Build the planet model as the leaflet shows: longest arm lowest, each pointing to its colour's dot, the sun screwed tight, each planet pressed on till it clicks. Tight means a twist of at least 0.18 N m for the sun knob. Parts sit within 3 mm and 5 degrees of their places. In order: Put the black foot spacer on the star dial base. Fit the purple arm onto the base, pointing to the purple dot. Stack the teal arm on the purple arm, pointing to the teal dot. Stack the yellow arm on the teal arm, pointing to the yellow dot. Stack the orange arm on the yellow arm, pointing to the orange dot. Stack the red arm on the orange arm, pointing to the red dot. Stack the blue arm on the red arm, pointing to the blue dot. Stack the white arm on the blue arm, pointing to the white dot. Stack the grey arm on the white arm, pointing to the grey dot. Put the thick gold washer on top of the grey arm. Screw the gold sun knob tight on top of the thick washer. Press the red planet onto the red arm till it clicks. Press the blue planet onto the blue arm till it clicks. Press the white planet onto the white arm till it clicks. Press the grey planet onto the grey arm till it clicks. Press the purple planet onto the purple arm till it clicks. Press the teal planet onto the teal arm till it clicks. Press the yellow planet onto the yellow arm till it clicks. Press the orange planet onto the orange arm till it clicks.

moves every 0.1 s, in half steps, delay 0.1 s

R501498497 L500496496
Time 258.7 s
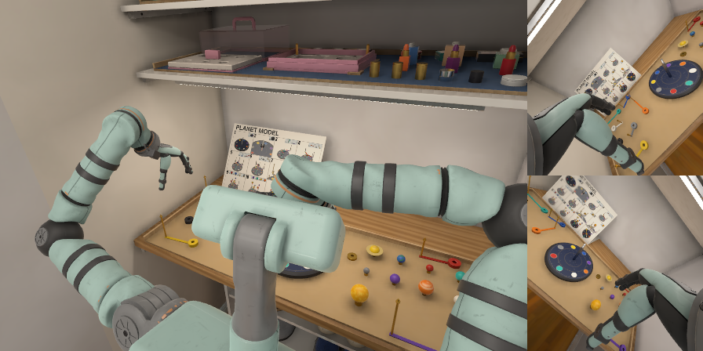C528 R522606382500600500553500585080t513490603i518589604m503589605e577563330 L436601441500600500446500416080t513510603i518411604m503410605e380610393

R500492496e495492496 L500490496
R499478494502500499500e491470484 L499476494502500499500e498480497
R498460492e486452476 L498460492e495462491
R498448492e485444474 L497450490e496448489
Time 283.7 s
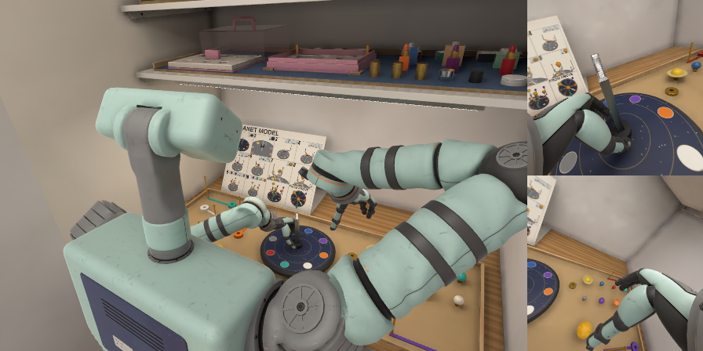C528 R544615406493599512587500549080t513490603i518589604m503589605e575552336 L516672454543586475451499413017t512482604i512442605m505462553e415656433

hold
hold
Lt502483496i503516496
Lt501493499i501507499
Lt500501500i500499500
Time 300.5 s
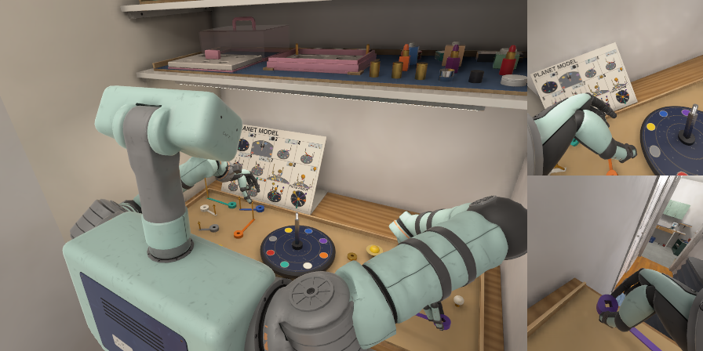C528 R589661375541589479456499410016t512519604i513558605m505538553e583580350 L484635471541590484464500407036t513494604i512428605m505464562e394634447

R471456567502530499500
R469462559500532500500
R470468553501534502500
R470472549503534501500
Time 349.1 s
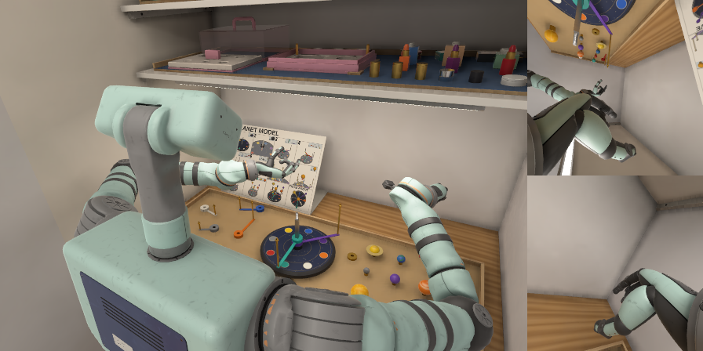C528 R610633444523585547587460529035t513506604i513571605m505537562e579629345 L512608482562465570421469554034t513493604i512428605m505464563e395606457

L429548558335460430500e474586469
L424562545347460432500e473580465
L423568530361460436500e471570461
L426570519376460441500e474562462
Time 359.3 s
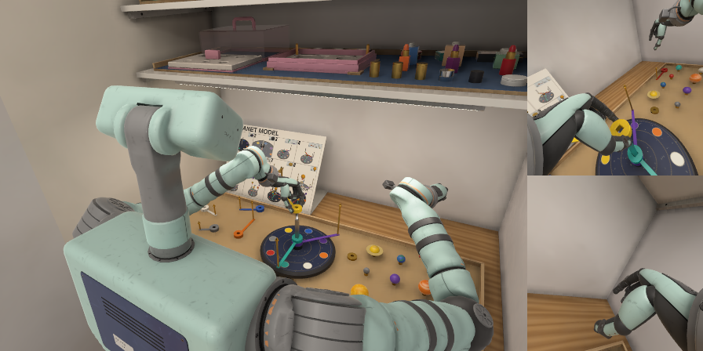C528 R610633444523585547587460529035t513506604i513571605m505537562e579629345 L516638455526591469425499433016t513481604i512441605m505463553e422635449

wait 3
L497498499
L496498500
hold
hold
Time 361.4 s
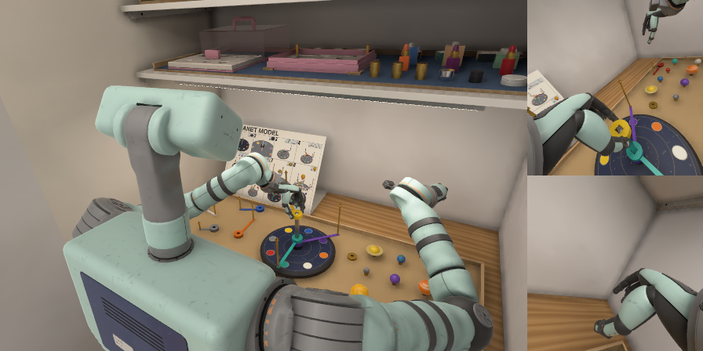C528 R610633444523585547587460529035t513506604i513571605m505537562e579629345 L517643454523593472422500437016t511481604i512441605m505463553e422637448

L498506497t505465485
L498508497
L497508499
L497508499
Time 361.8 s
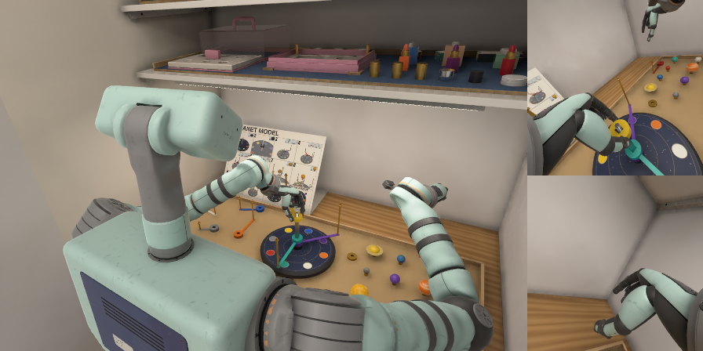C528 R610633444523585547587460529035t513506604i513571605m505537562e579629345 L517646454523593472422500437016t511481604i512441605m505463553e422639447

L497510499
L497510499
L497508499
L497508499
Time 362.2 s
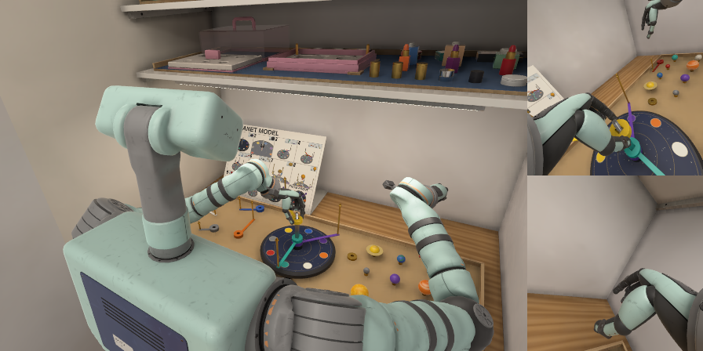C528 R610633444523585547587460529035t513506604i513571605m505537562e579629345 L517648454523593472422500437016t512481604i512441605m505463553e421640446

L497508499
L497508499
L497508499
L497508499
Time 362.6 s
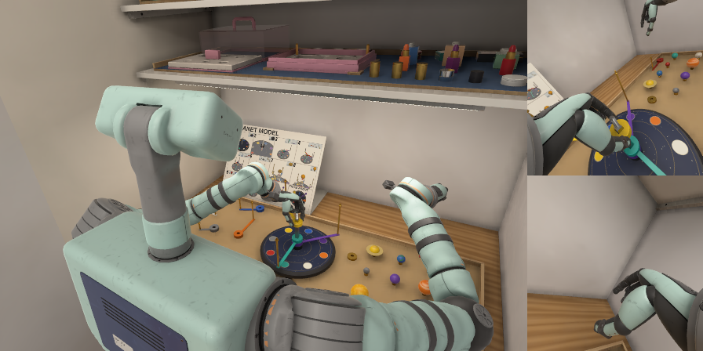C528 R610633444523585547587460529035t513506604i513571605m505537562e579629345 L517651454523593472422500437016t512481604i512441605m505463553e421641445

L497508499
L497508499
L497508499
L497508499
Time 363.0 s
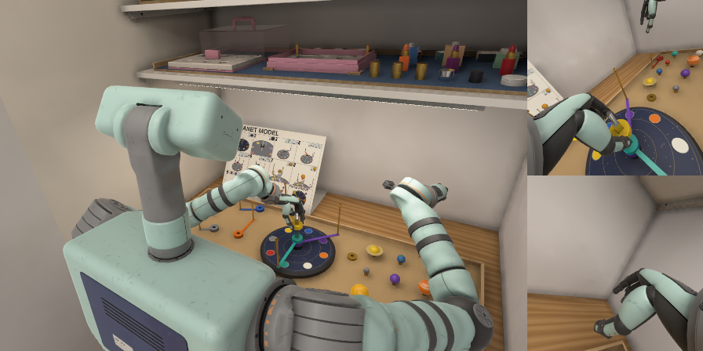C528 R610633444523585547587460529035t513506604i513571605m505537562e579629345 L517653454523593472422500437016t512481604i512441605m505463553e420643444

L497508499
L497508499
L497508499
L497508499
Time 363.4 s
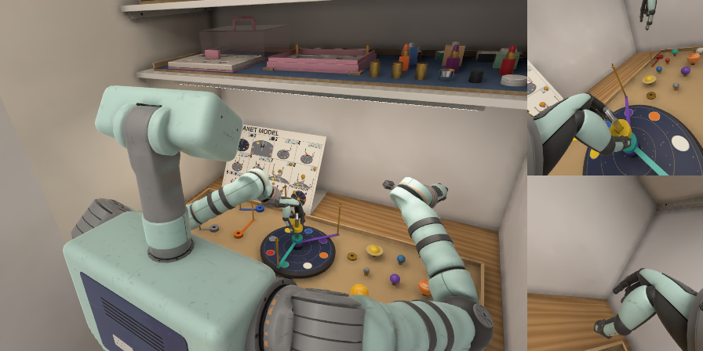C528 R610633444523585547587460529035t513506604i513571605m505537562e579629345 L517656454523593472422500437016t512481604i512441605m505463553e420644443

L497508499
L497508499
L497508499
L497508499
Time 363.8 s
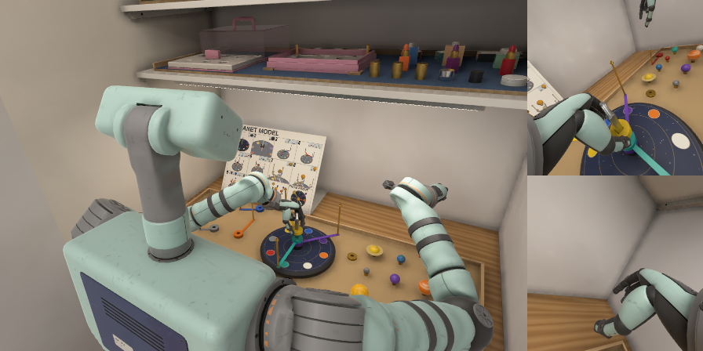C528 R610633444523585548587460529035t513506604i513571605m505537562e579629345 L517658454523593472422500437016t512481604i512441605m505463553e419645443

L497508499
L497508499
L497508499
L497510499
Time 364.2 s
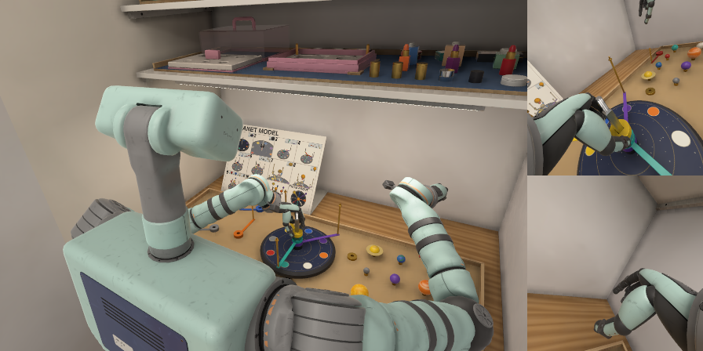C528 R610633444523585547587460529035t513506604i513571605m505537562e579629345 L517661454523593472422500437016t512481604i512441605m505463553e419646442

L497508499
L497504499
L497502499
hold
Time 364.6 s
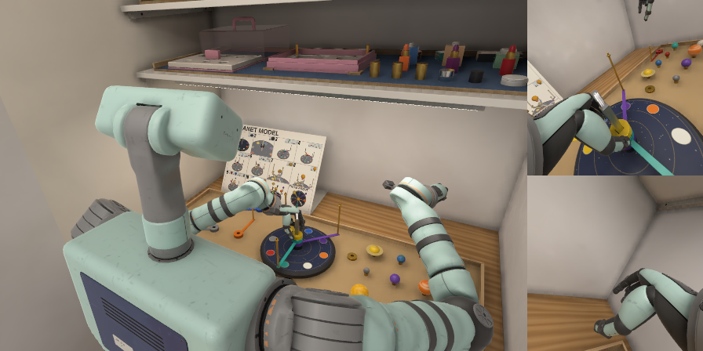C528 R610633444523585547587460529035t513506604i513571605m505537562e579629345 L517663454523593472422500437016t512481604i512441605m505463553e419647441

hold
L497498499
hold
Lt503472490i505527490
Lt501490498i502510498
Lt500501500i500499500
Lt500501500i500499500
Lt500502500i500499500
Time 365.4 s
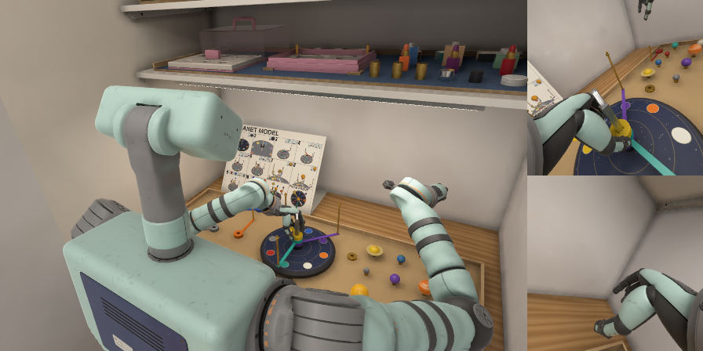C528 R610633444523585547587460529035t513506604i513571605m505537562e579629345 L517663454523593472422500437018t512482604i512440605m505463553e419647441

L499498498t500502500i500499500
Lt500506500i500495500m500500502
Lt500511500i500488500m500501505
Lt500509500m500500505
Li501494500m500500505
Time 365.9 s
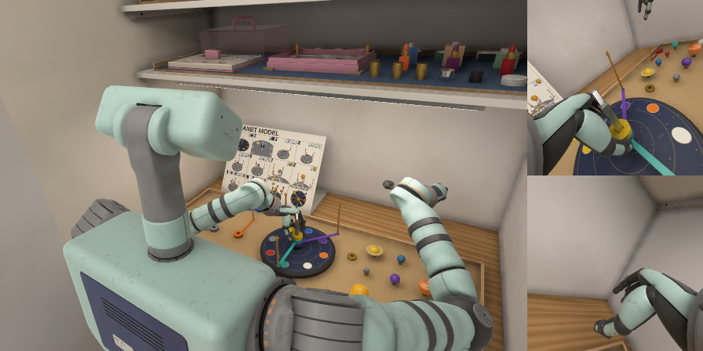C528 R610633444523585547587460529035t513506604i513571605m505537562e579629345 L517663454523593472422500437027t512488605i512434605m505463554e419647441

Lt501501500m500500505
hold
Lm500500503
hold
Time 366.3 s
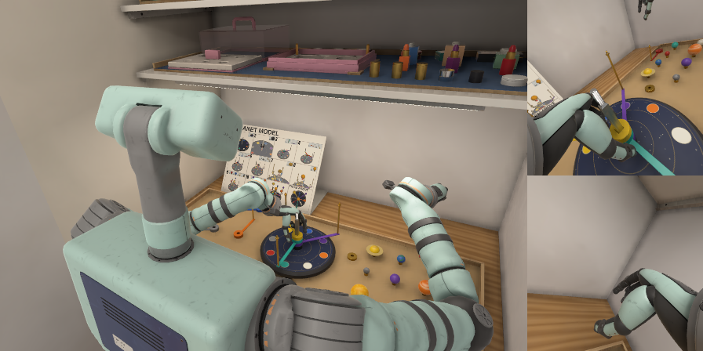C528 R610633444523585547587460529035t513506604i513571605m505537562e579629345 L517663454523593472422500437035t513493604i513428605m505463561e419647441

L497494499
L496484500
L495468503
L493442504
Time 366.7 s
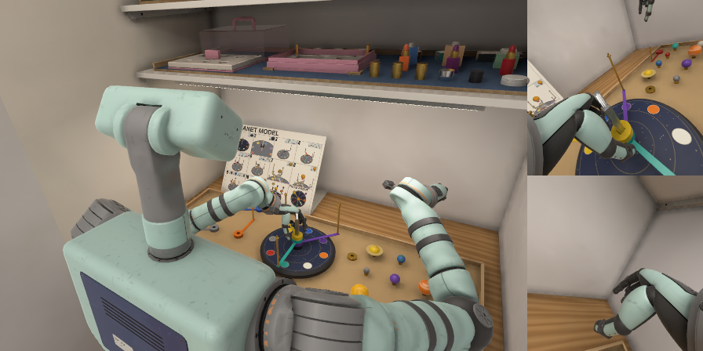C528 R610633444523585547587460529035t513506604i513571605m505537562e579629345 L516661454523593472422500437035t513493605i513428605m505463562e419647441

L493418504
L497406504
L496408505500498500500
L478430510500490500500
